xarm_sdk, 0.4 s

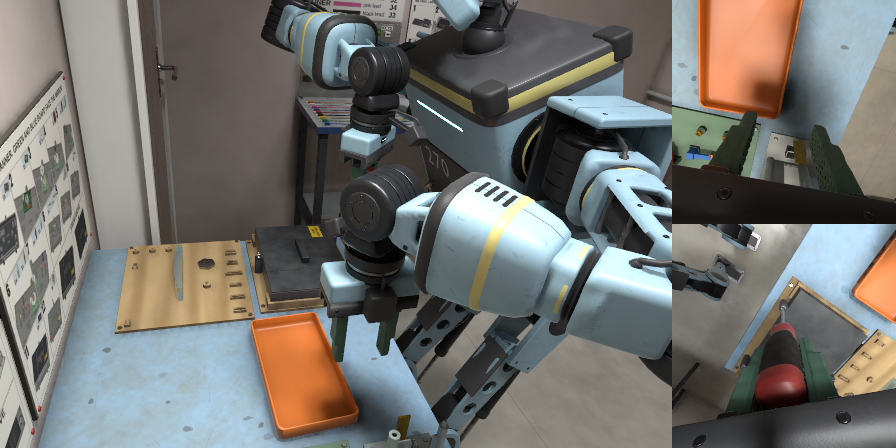R 308 57 1040, 1 -1 -100, 70 71 0, 29. L 392 321 960, 0 0 -100, -100 1 0, 50. Base. Camera 599 758 1399, -30 -82 -48, -95 29 9
right.set_servo_cartesian([308.2, 57.4, 1040.3, 179.9, 0.7, 135.2])
right.set_gripper_position(224)
left.set_servo_cartesian([392.0, 320.7, 959.5, 179.9, -0.1, -90.9])
left.set_gripper_position(388)
base.move(0.0, 0.0, 0.0)

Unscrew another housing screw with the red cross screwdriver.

right.set_servo_cartesian([308.4, 58.4, 1037.3, 180.3, 1.3, 187.0])
right.set_gripper_position(1)
left.set_servo_cartesian([392.1, 320.5, 959.5, 179.9, -0.1, -90.9])
